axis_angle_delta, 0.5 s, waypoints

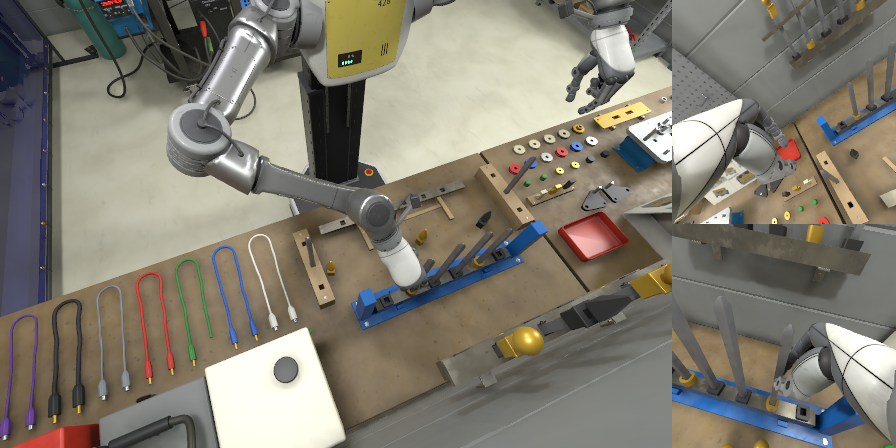R 711 -111 984, 3 42 -91, 100 -9 0, 0, tips 17 39 134, 18 61 135, 7 48 68, -11 47 60. L 539 331 1202, 0 0 -100, -100 0 0, 12, tips 15 -31 134, 17 -70 135, 7 -47 80, -11 -43 72. Base. Camera 879 -390 1727, -44 18 -88, 38 92 0

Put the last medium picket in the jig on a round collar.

right position: 0.1 0.0 -1.2; rotation: 0.58 -0.81 -0.06 0.1; thumb: 0.5 3.1 -1.4; index: 0.6 -3.1 -1.7; middle: 0.0 0.0 0.0; ring: 0.0 0.0 0.0
left position: 0.0 0.0 0.0; gripper: 1.1; thumb: -0.1 0.0 0.0; index: 0.0 0.0 0.0; middle: 0.0 0.0 0.0; ring: 0.0 0.0 -0.1
base: 0.0 0.0 0.0
